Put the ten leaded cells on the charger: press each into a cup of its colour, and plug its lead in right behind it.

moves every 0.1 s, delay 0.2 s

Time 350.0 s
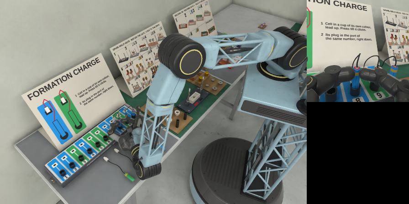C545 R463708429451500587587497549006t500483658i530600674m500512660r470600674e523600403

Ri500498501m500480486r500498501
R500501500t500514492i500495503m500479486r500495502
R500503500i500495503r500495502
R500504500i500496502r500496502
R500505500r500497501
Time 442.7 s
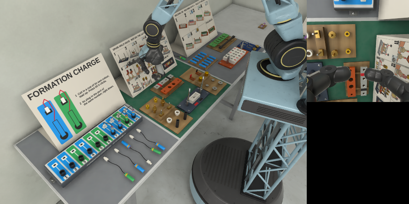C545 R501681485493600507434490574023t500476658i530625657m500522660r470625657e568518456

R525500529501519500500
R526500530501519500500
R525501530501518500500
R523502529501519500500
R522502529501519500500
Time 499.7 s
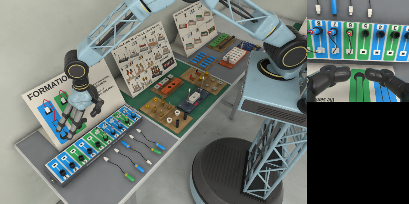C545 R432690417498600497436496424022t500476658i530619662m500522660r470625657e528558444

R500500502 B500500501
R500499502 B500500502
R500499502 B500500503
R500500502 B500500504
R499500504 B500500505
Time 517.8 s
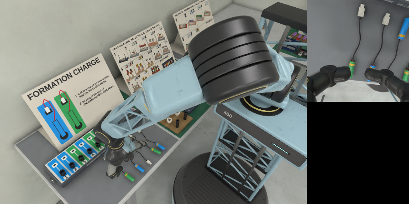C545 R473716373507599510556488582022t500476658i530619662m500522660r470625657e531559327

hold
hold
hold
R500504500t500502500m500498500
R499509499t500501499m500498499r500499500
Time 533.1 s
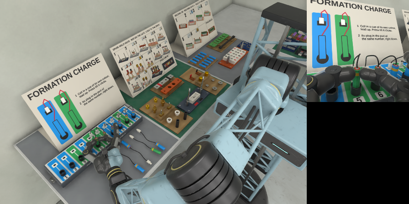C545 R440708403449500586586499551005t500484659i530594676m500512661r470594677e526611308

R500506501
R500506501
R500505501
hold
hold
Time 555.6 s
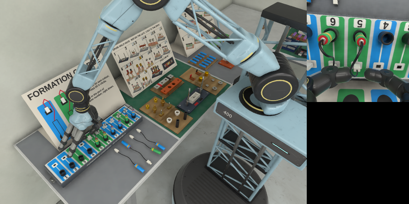C545 R428715413495600497437495423022t500477656i530623659m500522660r470622660e500553418

hold
hold
Rt500497502
hold
Rt500498502
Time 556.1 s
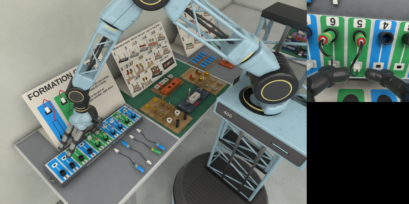C545 R428715413495600497437495423025t500474657i530624657m500522660r470622659e500553418

hold
Rt500499502
hold
Rt500499502
hold
R501499501t500499501
R501495502t500499501
R501488502499500499500
R500480502499501498500
R500475501500503499500t500501499
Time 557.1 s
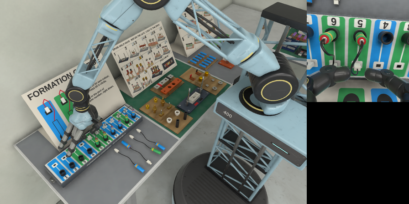C545 R428714413495600497437495423023t500475659i530625657m500522660r470622659e501551419

R502473500500506499500
R504474500500510499500
R507478500500513499500t500501499
R511485499501514499500
R514490498501515499500
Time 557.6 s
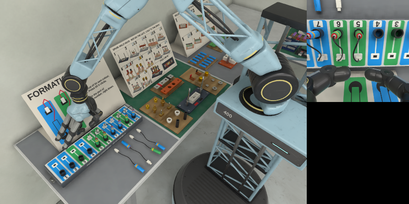C545 R429701414497600497428495431023t500475658i530625657m500522660r470622659e507543416

R516495498500516499500
R515496499500516499500
R516497498500516499500
R517498497500516500500
R519501497500515500500
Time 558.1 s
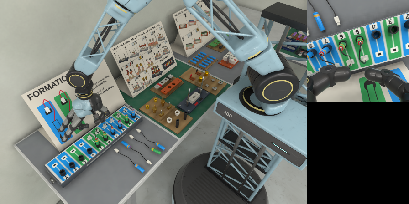C545 R437696413497600498411497455023t500476658i530625657m500522660r470622659e512537410

R519505498500515499500
R517506498501513499500
R512505498501510500500
R508503499500506500500
hold
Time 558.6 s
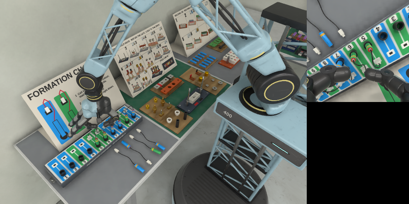C545 R446698411497600500402497481023t500476658i530625657m500522660r470622659e515534405

hold
hold
hold
hold
R500502500500499500500
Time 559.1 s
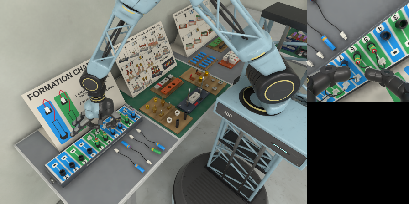C545 R447699412497600499401497483023t500476658i530625657m500522660r470622659e515534405

R500504499500497500500
R499507499500495500500
R499509500500494500500
R499511500500494500500
R499510500500494500500
R499509500
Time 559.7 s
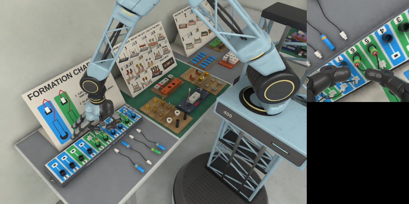C545 R447702411498600499403497476023t500476658i530625657m500522660r470622659e512537406

R500507501
R500506501
R500506500
R500505500
R501503500
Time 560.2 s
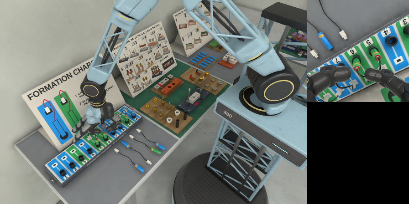C545 R446706412498600499404498472023t500476658i530625657m500522660r470622659e510540407

hold
R500500500
hold
hold
R501501499m500499500
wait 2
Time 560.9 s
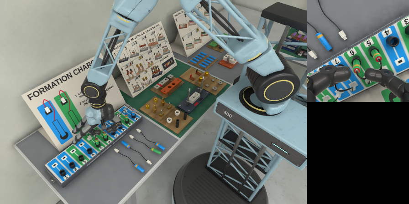C545 R446707412498600499404497472023t500476658i530625657m500522660r470622659e509540407

hold
Rt500502500m500498500r500503497
Rt500505500m500495500
hold
Rt500504500m500495500r500503497
Rt500504500m500495500
Rm500495500
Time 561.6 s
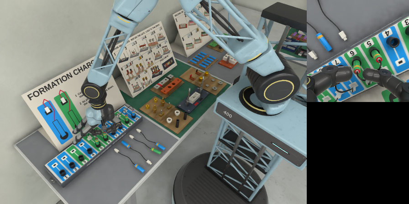C545 R447708411498600499404497472014t500480658i530625657m500517660r470621660e509540407

Rt500504500m500495500
Rt500504500m500495500
Rt500500499m500499499
Rt500503498i500498502m500494497r500503497
Rt500506496i500493506m500489494r500499501
Rt500508496m500487493r500495504
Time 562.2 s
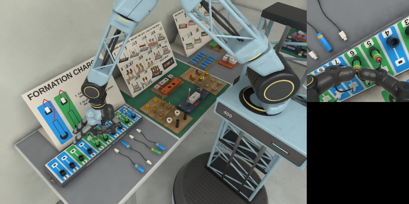C545 R447708411498600499404497472006t500483659i530625657m500513661r470620661e509540407

Ri500492506r500493506
Ri500492506r500492506
Ri500492506r500493505
Ri500492505
Ri500492505r500499501
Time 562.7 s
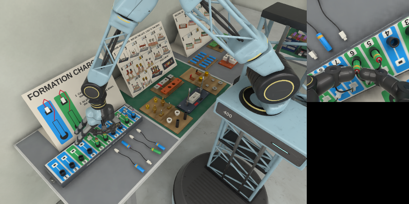C545 R447708411498600499404498472006t500483659i530614665m500512661r470611668e509540407

Rt500509494i500492505m500485491
R500501499t500512493i500492505m500481488
R500502499i500492505m500480488
R500503499i500494503
R500504500
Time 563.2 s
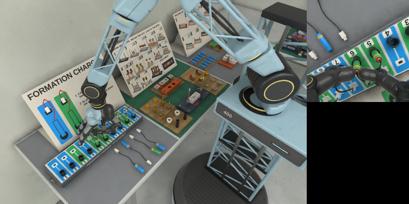C545 R447708411498600499404498472006t500483658i530602673m500512661r470608670e509540407

R500504500
R500505500t500513493i500498501r500499500
hold
R501506500500499500500i500497501r500498501
R501507500r500495503
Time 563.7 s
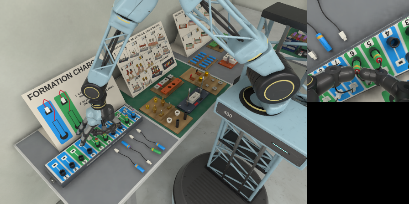C545 R447708411498600499404497472006t500483658i530597676m500513661r470607671e509540407

R500508500500500500500r500494503
hold
Rr500497502
Rr500496502
hold
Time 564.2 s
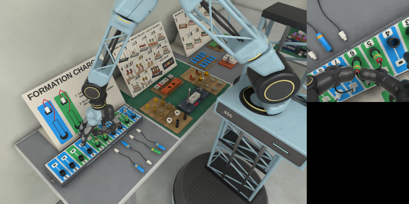C545 R447708411497600499404497472006t500483658i530594677m500513660r470601674e509540407

Rr500499500
R501506500r500499500
R501505500r500498501
R500504500
R500502500
R500501500
R500499500
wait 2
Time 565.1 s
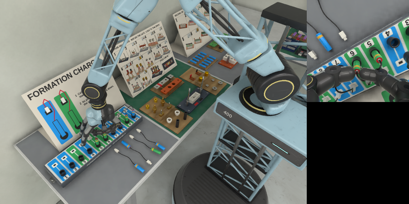C545 R447708411498600499404497472006t500483659i530594677m500512661r470596676e509540407

Rt500513492i500501500m500479487
Rt500508494i500508496m500486491r500507496
Rt500500498i500517491m500499496r500520488
Rt500493500i500522486m500508498r500520488
Rt500492500i500520486m500510499r500516489
Rt500493500i500515488m500510501r500513489
Rt500497499i500509493m500505501
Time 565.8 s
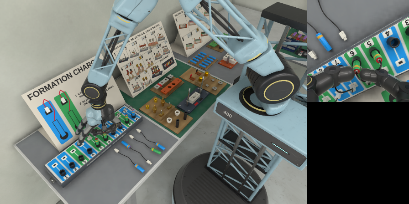C545 R447708411497600499404497472015t500479658i530615664m500517659r470615665e509540407

hold
Rr500503498
hold
hold
hold
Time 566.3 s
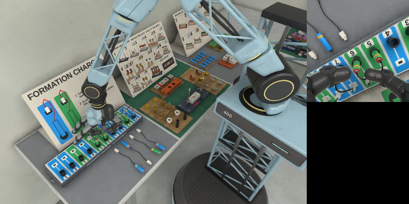C545 R447708411497600499404497472022t500476657i530624657m500522660r470625656e509540407

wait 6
R500491500
R501482500500502500500
R503475498500507501500
R506475496500513501500
R508480495500516501500
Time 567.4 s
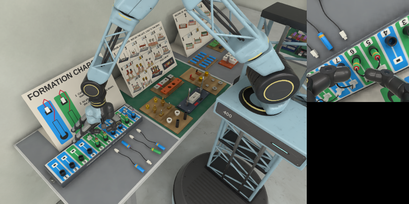C545 R447703411497600499404497474023t500476657i530624657m500522660r470625657e513536406

R509488495500518501500
R508493494500519501500
R508495494500519501500
R508496493500518501500
R509497493500518501500
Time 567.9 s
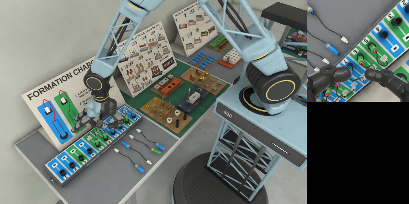C545 R451695408494600500400494506023t500476657i530624657m500522660r470625657e520530399

R509497494500518501500
R508497493501518501500
R508498493501518501500
R508498492501518501500
R509498493501518501500
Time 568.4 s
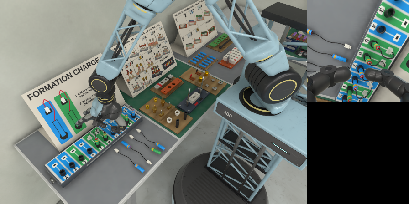C545 R455693405493600503408492539023t500476657i530624657m500522660r470625657e524528389

R509498493501518500500
R508499492501518500500
R508500492501518501500
R509500492501518501500
R509500492501518501500
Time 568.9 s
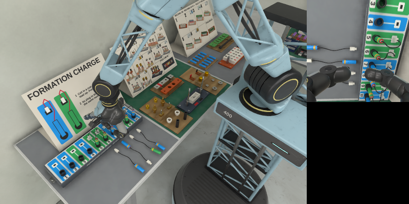C545 R460692401493600506427491568023t500476657i530624657m500522660r470625657e528527379

R509501492501518500500
R509502492501518500500
R509503493502518501500
R510504492502518501500
R510505492501519500500
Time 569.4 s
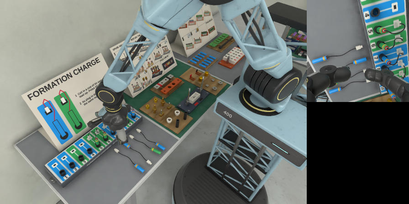C545 R465693397494599510455488588023t500476657i530624657m500522660r470625657e531529367

R510505493501519500500
R510506493502518500500
R511507492502518500500
R511508492502518500500
R510509493501518500500
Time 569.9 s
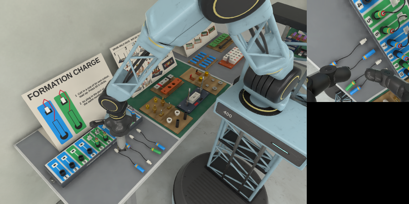C545 R471696393498599515491485599023t500476657i530624657m500522660r470625657e533533355

R511511492501518500500
R511512492501518499500
R510512491501518499500
R510513491501518500500
R510515491501518500500
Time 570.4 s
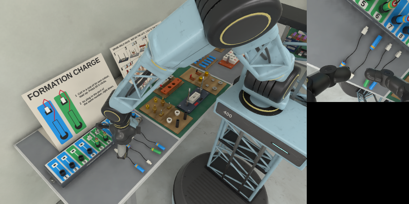C545 R476701389504599516522483596023t500476657i530624657m500522660r470625657e533540344

R510518491500518500500
R511526491500518500500
R511534491500518500500
R509531492499514500500
R505521496499509500500
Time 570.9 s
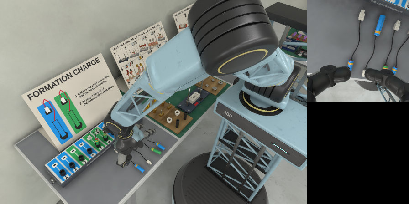C545 R482712384509598515553482583023t500476657i530624657m500522660r470625657e530551336

R503510499
R501503499500501500500
hold
hold
R500504500t500502500m500499500
